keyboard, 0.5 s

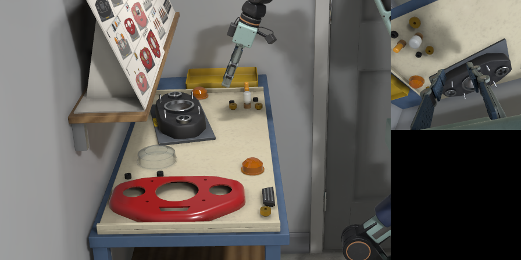R 68 661 1923, -37 93 4, -12 0 -99, 51. Base. Camera 809, -2 40 92, 100 5 0

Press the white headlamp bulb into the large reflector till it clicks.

> d67 f4 w66 q3 j3 x1
